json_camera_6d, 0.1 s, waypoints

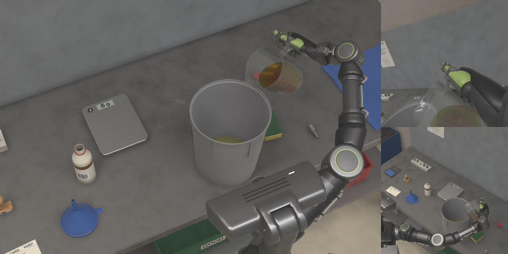R 240 -205 1681, -81 44 38, -25 -85 47, 0, tips 62 87 73, 24 49 63, 6 53 59, -14 51 57, -33 49 54. Camera 1637, 0 -59 -81
{"arm": {"position": [0.240, -0.205, 1.681], "rotation": [-0.531, -0.283, -0.799, -0.247, -0.850, 0.465], "gripper": 0.000, "thumb": [0.062, 0.087, 0.073], "index": [0.024, 0.049, 0.063], "middle": [0.006, 0.053, 0.059], "ring": [-0.014, 0.051, 0.057], "little": [-0.033, 0.049, 0.054]}}

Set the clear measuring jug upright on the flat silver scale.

{"arm": {"position": [0.235, -0.199, 1.671], "rotation": [-0.632, -0.221, -0.743, -0.263, -0.841, 0.473], "gripper": 0.000, "thumb": [0.061, 0.087, 0.073], "index": [0.025, 0.050, 0.062], "middle": [0.006, 0.054, 0.058], "ring": [-0.014, 0.051, 0.056], "little": [-0.033, 0.049, 0.054]}}
